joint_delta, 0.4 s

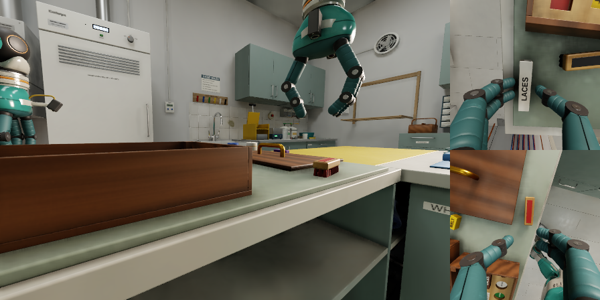R joints 128 80 -72 112 -68 99 24, 455 -211 987, 0 0 -100, -77 -64 0, 37, tips 0 -28 146, 12 26 146, -12 26 146. L joints 108 72 -65 62 -88 98 -140, 626 397 895, 0 0 -100, -92 -40 0, 32, tips 0 25 146, 12 -24 147, -12 -24 146. Torso joints 354. Base. Camera 182 -13 940, 99 -14 -9, -14 -99 0

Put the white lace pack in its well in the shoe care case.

R500500500500500500500499t500500500i500499500m500500500 L496500500500500496499499t500500500i500501499m500500500 B500500500
